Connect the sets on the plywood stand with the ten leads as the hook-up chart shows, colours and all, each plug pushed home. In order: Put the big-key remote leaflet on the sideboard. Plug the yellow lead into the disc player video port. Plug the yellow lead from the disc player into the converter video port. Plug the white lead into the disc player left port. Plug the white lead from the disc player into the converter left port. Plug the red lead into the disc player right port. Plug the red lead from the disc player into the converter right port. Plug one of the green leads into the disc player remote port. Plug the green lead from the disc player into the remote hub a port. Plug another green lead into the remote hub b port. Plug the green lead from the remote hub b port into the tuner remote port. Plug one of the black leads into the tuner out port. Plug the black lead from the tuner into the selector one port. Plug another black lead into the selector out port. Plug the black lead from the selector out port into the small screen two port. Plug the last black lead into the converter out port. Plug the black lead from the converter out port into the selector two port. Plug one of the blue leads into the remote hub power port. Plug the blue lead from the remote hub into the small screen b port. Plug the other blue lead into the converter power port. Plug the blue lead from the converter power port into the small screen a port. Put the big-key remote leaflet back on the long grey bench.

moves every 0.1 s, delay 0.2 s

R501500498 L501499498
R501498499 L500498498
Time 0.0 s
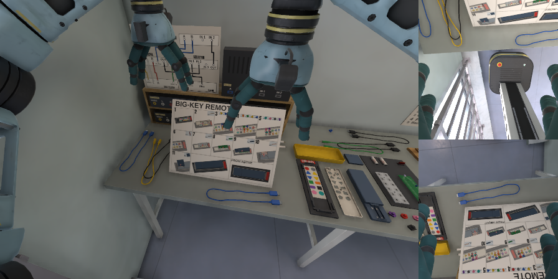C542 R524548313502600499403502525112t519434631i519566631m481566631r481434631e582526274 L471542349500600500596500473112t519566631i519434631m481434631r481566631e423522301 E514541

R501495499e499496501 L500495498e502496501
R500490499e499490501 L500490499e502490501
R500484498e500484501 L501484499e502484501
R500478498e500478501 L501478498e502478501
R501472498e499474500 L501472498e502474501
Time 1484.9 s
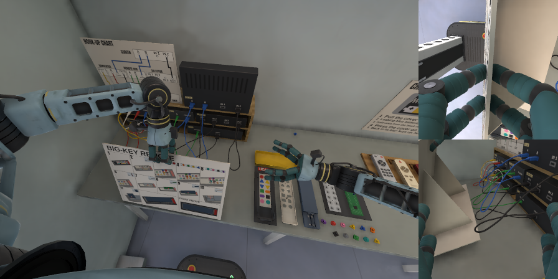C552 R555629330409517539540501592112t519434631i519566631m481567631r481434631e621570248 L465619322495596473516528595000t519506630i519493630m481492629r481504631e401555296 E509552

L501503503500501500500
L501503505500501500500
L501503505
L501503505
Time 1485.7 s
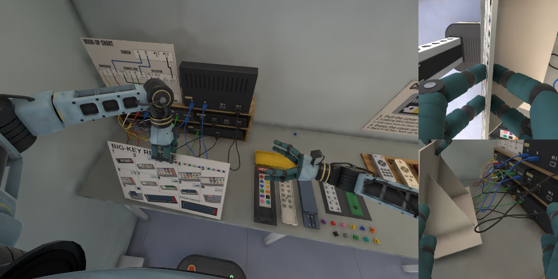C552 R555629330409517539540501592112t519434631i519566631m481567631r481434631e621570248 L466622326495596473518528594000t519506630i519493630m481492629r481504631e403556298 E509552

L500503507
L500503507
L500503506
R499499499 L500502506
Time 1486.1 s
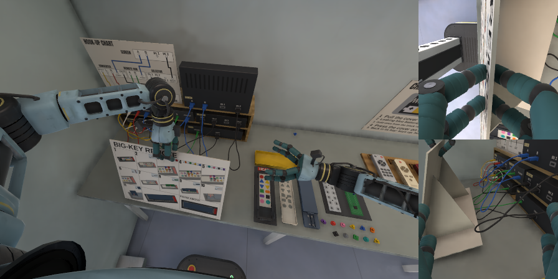C552 R555629330409517539540501592112t519434631i519566631m481567631r481434631e621570248 L466623328495596473518528594000t519506630i519493630m481492629r481504631e404557299 E509552

L500502506
L500501507
L500500507
L501500506
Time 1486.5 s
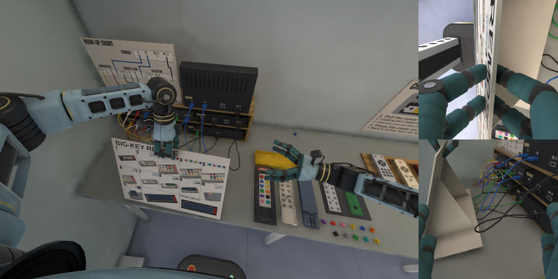C552 R555629330409517539540501592112t519434631i519566631m481567631r481434631e621570248 L466624331495596473518528594000t519506630i519493630m481492629r481504631e406557300 E509552

L501499506
L501499506
L500498506
L500498506t500485492m500525483r500473482
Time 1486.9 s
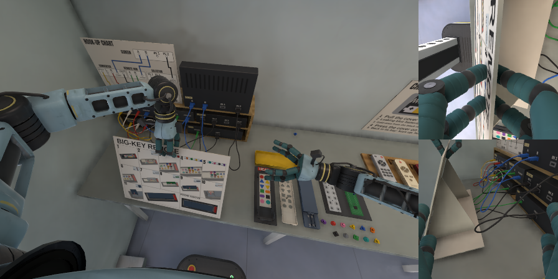C552 R555629330409517539540501592112t519434631i519566631m481567631r481434631e621570248 L467624333495596473518528594000t519506630i519493630m481492628r481505631e408557300 E509552

L501498507
L501498507
L501499507
L501499507
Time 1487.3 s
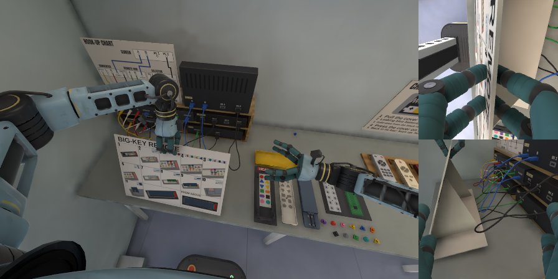C552 R555629330409517539540501592112t519434631i519566631m481567631r481434631e621569248 L467624335495596473518528594000t519506630i519493630m481492628r481505631e409557301 E509552

L501500507
L501500507
L501500507
L501499507
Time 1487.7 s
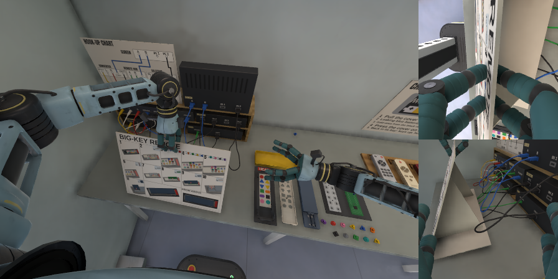C552 R555629330409517539540501592112t519434631i519566631m481567631r481434631e621569248 L467624338495596473518528594000t519506630i519493630m481492628r481505631e411558302 E509552

L501498507
L501497506
L501498506
L501498506
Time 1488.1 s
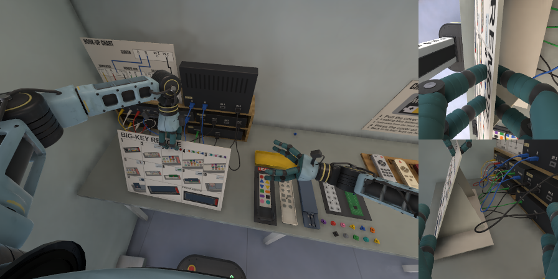C552 R555629330409517539540501592112t519434631i519566631m481567631r481434631e621569248 L468624340495596472518528594000t519506630i519493630m481492628r481505631e413558303 E509552

L501499506
L501499505
L501499504
hold
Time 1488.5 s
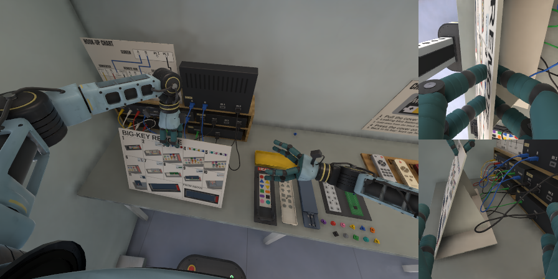C552 R555629330409517539540501592112t519434631i519566631m481567631r481434631e621569248 L468624343495596473518528594000t519506630i519493630m481492628r481505631e414558304 E509552

L500499500
hold
Lm500524484
hold
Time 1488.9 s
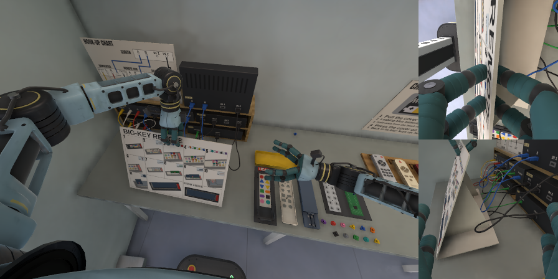C552 R555629330409517539540501592112t519434631i519566631m481567631r481434631e621569248 L469624344495596473519528594000t519506630i519493630m481492628r481505631e415558304 E509552

hold
L500499500
L501499501
L501498502
L501498504
L500499505500499500500
L500500506
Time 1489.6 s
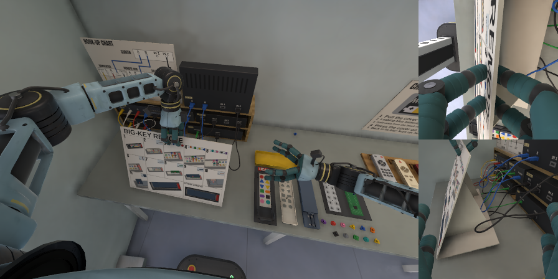C552 R555629330409517539540501592112t519434631i519566631m481567631r481434631e621569248 L469624344495596473519528594000t519506630i519493630m481492628r481505631e416558305 E509552

L500500506
L500500506500499500500
L501499506
L501499506
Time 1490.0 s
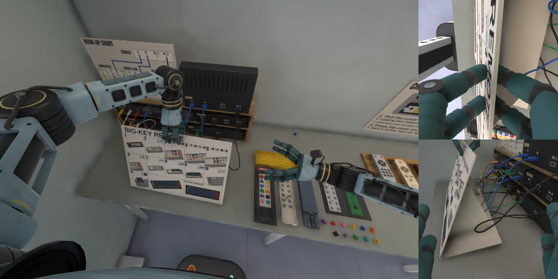C552 R555629330409517539540501592112t519434631i519566631m481567631r481434631e621569248 L469624347495596472518528594000t519506630i519493630m481492628r481505631e418558305 E509552

L501499506500499499500
L501500505
L500500505t500484491i500527482m500524485r500472481
L500500505500499500500
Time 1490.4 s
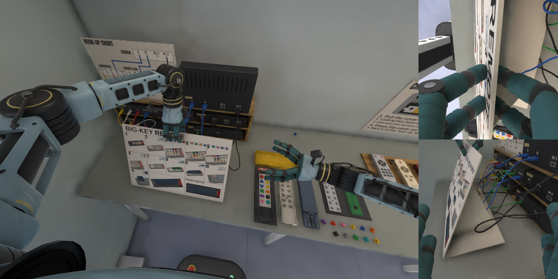C552 R555629330409517539540501592112t519434631i519566631m481567631r481434631e621569248 L470624349496596472517528594000t519506630i519493630m481492628r481505631e420559306 E509552

L500501506
L501501506
L501502506
L501502506
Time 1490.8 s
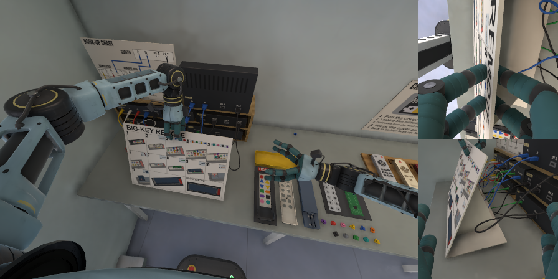C552 R555629330409517539540501592112t519434631i519566631m481567631r481434631e621569248 L470625351496596472516529594000t519506630i519493630m481492628r481505631e422559307 E509552

L500503506
L500503505
L500504505
L499499499
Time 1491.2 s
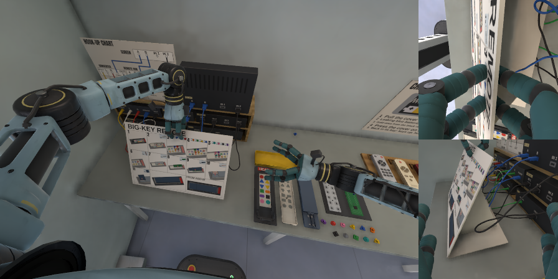C552 R555629330409517539540501592112t519434631i519566631m481567631r481434631e621569248 L470626353496596471515529594000t519506630i519493630m481492628r481505631e425559308 E509552

L498499497
L497499497
hold
hold
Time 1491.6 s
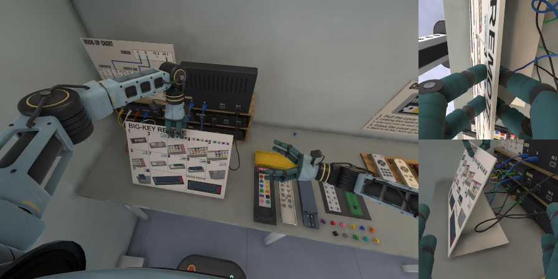C552 R555629330409517539540501592112t519434631i519566631m481567631r481434631e620570249 L471626354496596472515529595000t519506630i519493630m481492628r481505631e425559308 E509552

hold
L499499499
hold
hold
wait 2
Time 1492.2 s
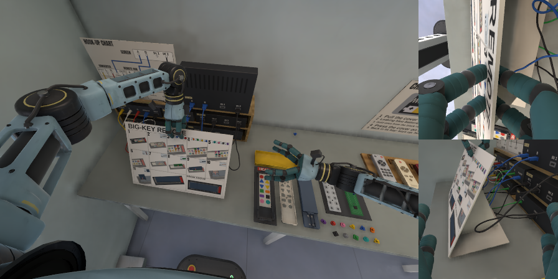C552 R555629330409517539540501592112t519434631i519566631m481567631r481434631e621570248 L470625354496596472515529595000t519506630i519493630m481492628r481505631e425559308 E509552

hold
L499499499
hold
Lm500523486r500471480
L499500499t500490495i500517490m500515492r500481489
Lt500498500i500503499m500503499r500497499
Lt500502500i500498500m500498500r500502500
Lt500504500i500497500m500497500r500504500
Lt500508500i500492500m500492501r500511500
Lt500510500i500490500m500488501r500513499
Lt500507501i500492501m500491502r500509500
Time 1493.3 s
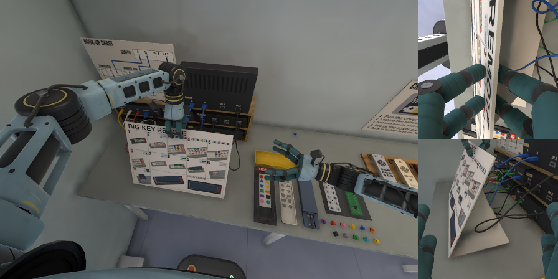C552 R555629330409517539540501592112t519434631i519566631m481567631r481434631e621570248 L470625354496596472516529595003t519509630i519490630m481489629r481508631e425559308 E509552

Li500497501m500497501
Lt500510501i500491501m500492501r500510500
Lt500511500i500489500m500491500r500511500
Lt500510500m500492500
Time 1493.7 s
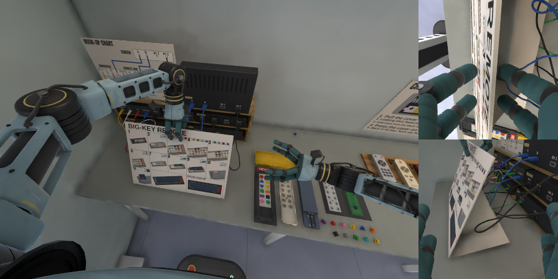C552 R555629330409517539540501592112t519434631i519566631m481567631r481434631e621569248 L471625354496596472516528595023t519519631i519481631m481479631r481520631e425559308 E509552

hold
Li500498500
hold
hold
hold
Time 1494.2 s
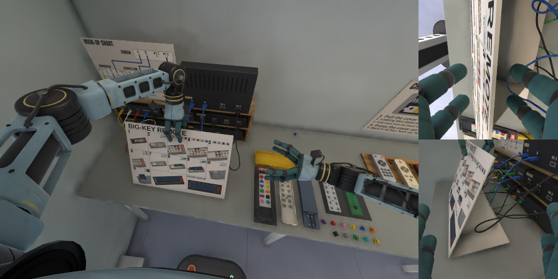C552 R555629330409517539540501592112t519434631i519566631m481567631r481434631e621569248 L471625354496596472516528595042t519529631i519471631m481471631r481529631e425559308 E509552

L499496501i500499500m500499500r500501500
L499492503t500502500i500498500m500497500r500503500
L500484506
L500478507t500503500i500497500m500497500r500503500
L500473506i500497500
L500471505t500505500i500494500m500495500r500505500
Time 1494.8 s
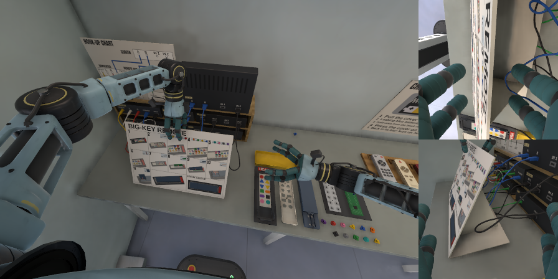C552 R555629330409517539540501592112t519434631i519566631m481567631r481434631e621569248 L471623355496596472516529595045t519531631i519470631m481469631r481531631e426558308 E509552

L500470502
L500470499t500505500i500495500m500494500r500505500
L499469494t500505500i500495500m500494500r500505500
L498469491t500505500i500495500m500494500r500506500
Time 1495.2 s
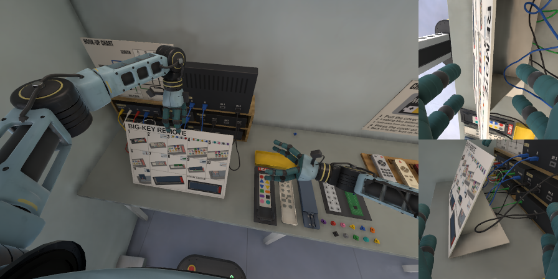C552 R555629330409517539540501592112t519434631i519566631m481567631r481434631e621569248 L471613357496596472516528595055t519535631i519465631m481465631r481535631e427555308 E509552

L497470489499500500500t500506500i500494500m500494500r500507500
L496472488t500505500i500494500m500495500r500506500
L497475487t500507500i500493500m500493500r500507500
L496477486i500494500
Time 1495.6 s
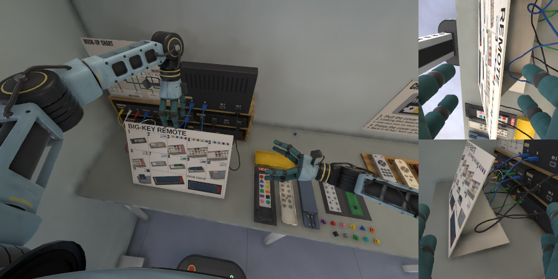C552 R555629330409517539540501592112t519434631i519566631m481567631r481434631e621569248 L471604355496596472516528595067t519542631i519459631m481458631r481542631e424551308 E509552

L496478484t500507500i500492500m500492500r500508500
L495479481t500505500
L495480479t500508500i500492500m500492500r500508500e486488494
L495481477e485485493
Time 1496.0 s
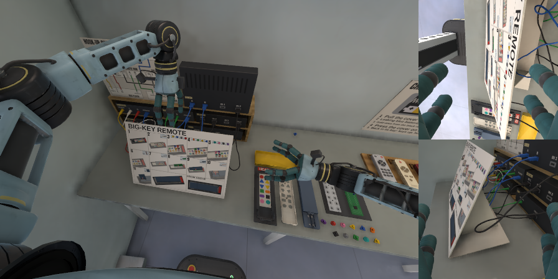C552 R555629330409517539540501592112t519434631i519566631m481567631r481434631e621570248 L470596350496596472516528595084t519550631i519450631m481450631r481550631e419547306 E509552

L495483473t500508500i500492500m500492500r500508500e483486492
L495484470i500494500m500494500
L494486468t500507500i500491500m500491500r500509500
L494488468t500505500
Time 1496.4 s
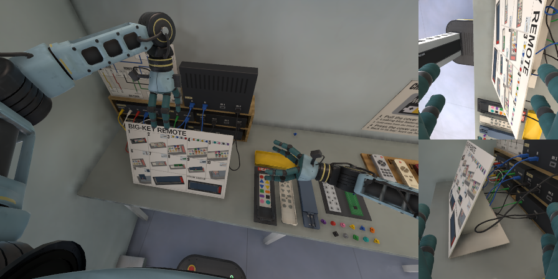C552 R555629330409517539540501592112t519434631i519566631m481567631r481434631e621570248 L468591343496596472516528595099t519558631i519443631m481443631r481557631e415544304 E509552

L494490472t500505500i500494500m500494500r500506500
L495491477
L496494485
L498497491
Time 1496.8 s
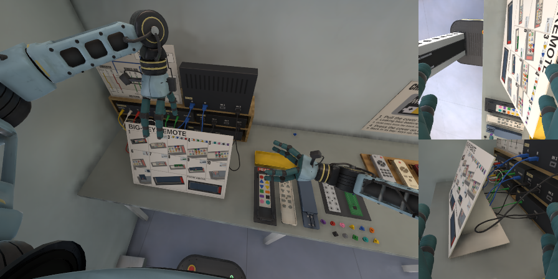C552 R555629330409517539540501592112t519434631i519566631m481567631r481434631e621570249 L467588334496596472516528595112t519565631i519435631m481435631r481565631e408543301 E509552

hold
hold
hold
B499500500
B491500500
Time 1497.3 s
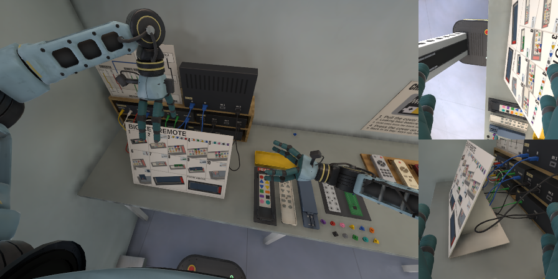C552 R555629330409517539540501592112t519434631i519566631m481567631r481434631e621570249 L467587332496596471516529594112t519566631i519434631m481434631r481566631e406542299 E509552

B477500500
B463500500
B452500500
B446500500
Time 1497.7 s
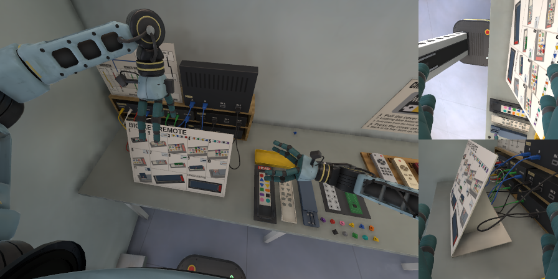C552 R555630328409517539540502592112t519434631i519566631m481567631r481434631e620569242 L466587330496595470516530594112t519566631i519434631m481434631r481566631e405542293 E509552

B446500500
B452500500
B463500500
B478500500
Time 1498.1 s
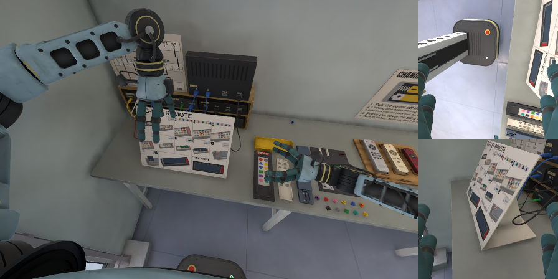C551 R555629330409516539540500592112t519434631i519566631m481567631r481434631e621570250 L466586331497596472516529595112t519566631i519434631m481434631r481566631e406542301 E509552

hold
hold
hold
hold
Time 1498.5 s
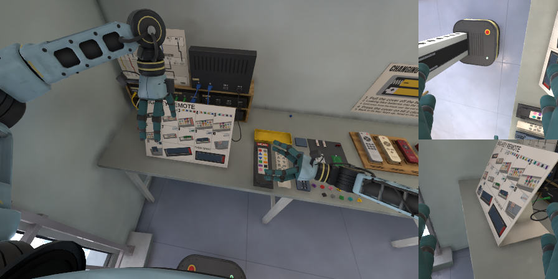C551 R555629331409517539540501592112t519434631i519566631m481567631r481434631e621570251 L467586332496596471516529594112t519566631i519434631m481434631r481566631e407543301 E509552

hold
hold
hold
hold
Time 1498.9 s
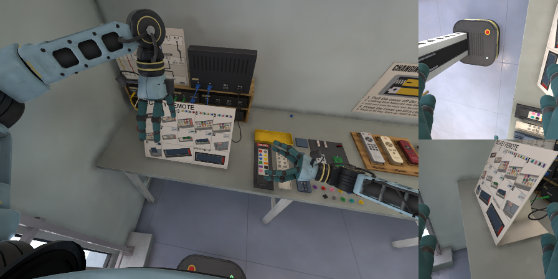C552 R555629329409517539540501592112t519434631i519566631m481567631r481434631e621570248 L466587331496596471516529594112t519566631i519434631m481434631r481566631e406542299 E509552

hold
hold
L499499498
hold
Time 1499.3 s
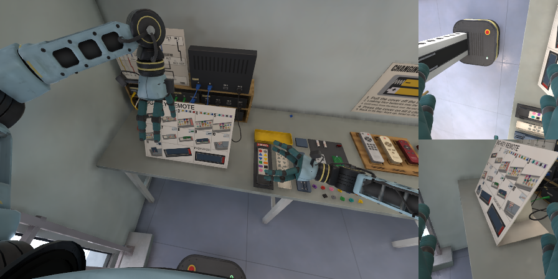C552 R555629330409517539540501592112t519434631i519566631m481567631r481434631e621570249 L467587332496596471516529594112t519566631i519434631m481434631r481566631e406542299 E509552

hold
hold
hold
hold
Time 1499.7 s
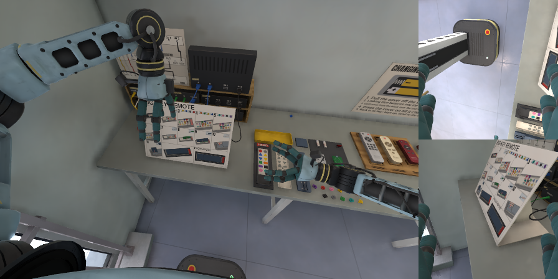C552 R555629330409517539540501592112t519434631i519566631m481567631r481434631e621570249 L466586332496596471516529594112t519566631i519434631m481434631r481566631e406542300 E509552

hold
hold
hold
hold
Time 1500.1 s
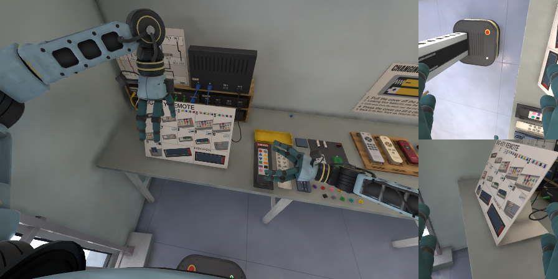C552 R555629330409517539540501592112t519434631i519566631m481567631r481434631e621570249 L466587331496596471516529594112t519566631i519434631m481434631r481566631e406542299 E509552

hold
hold
hold
hold
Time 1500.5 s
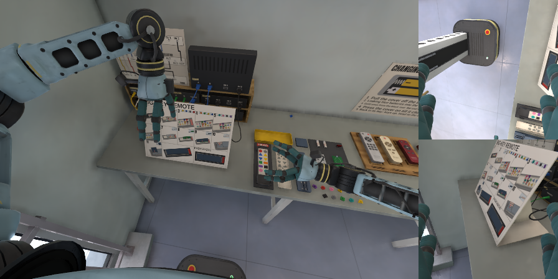C552 R555629330409517539540501592112t519434631i519566631m481567631r481434631e621570249 L466587332496596471516529594112t519566631i519434631m481434631r481566631e406542299 E509552

hold
hold
hold
hold
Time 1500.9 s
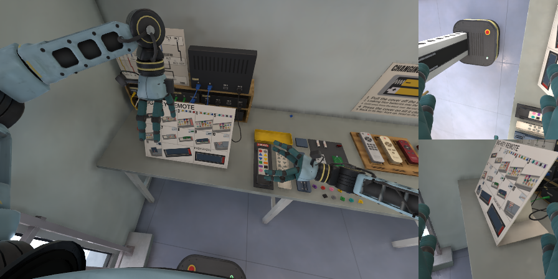C552 R555629330409517539540501592112t519434631i519566631m481567631r481434631e621570249 L466587332496596471516529594112t519566631i519434631m481434631r481566631e406542299 E509552

done
